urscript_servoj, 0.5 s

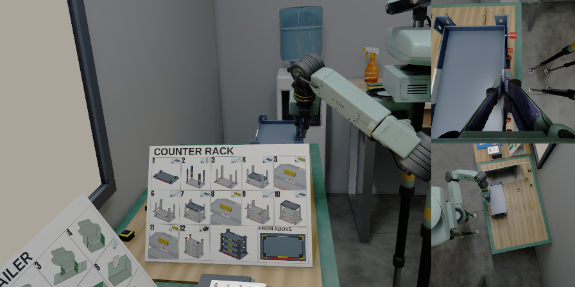R joints -96 91 51 123 43 99 47, 498 93 227, 7 -50 -86, -100 -3 -6, 3. Torso joints 616. Base. Camera 509 1315 627, 20 -92 -33, -98 -19 -7
servoj([-1.6799, 1.5921, 0.8967, 2.1552, 0.7502, 1.7213, 0.8167])
rq_move(249)
set_torso([0.616])
set_base([0.000, 0.000, 0.0000])

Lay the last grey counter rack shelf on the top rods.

servoj([-1.6788, 1.5946, 0.8942, 2.1477, 0.7479, 1.7261, 0.8189])
rq_move(216)
